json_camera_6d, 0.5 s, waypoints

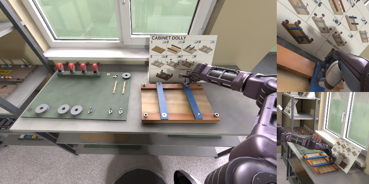R 301 -50 710, 1 66 75, 26 -73 64, 10, tips 14 23 92, 15 53 92, 5 37 54, -8 36 48, -18 34 44. Base. Head -15 49. Camera 555, 0 -66 -75
{"arm": {"position": [0.301, -0.050, 0.710], "rotation": [-0.966, -0.191, 0.174, 0.258, -0.728, 0.635], "gripper": 0.010, "thumb": [0.014, 0.023, 0.092], "index": [0.015, 0.053, 0.092], "middle": [0.005, 0.037, 0.054], "ring": [-0.008, 0.036, 0.048], "little": [-0.018, 0.034, 0.044]}, "base": [0.000, 0.000, 0.000], "head": [-0.261, 0.854]}

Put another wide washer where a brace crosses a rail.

{"arm": {"position": [0.301, -0.047, 0.714], "rotation": [-0.966, -0.191, 0.173, 0.258, -0.728, 0.635], "gripper": 0.000, "thumb": [0.014, 0.026, 0.089], "index": [0.016, 0.047, 0.090], "middle": [0.005, 0.037, 0.055], "ring": [-0.008, 0.036, 0.048], "little": [-0.018, 0.034, 0.044]}, "base": [0.000, 0.000, 0.000], "head": [-0.259, 0.854]}
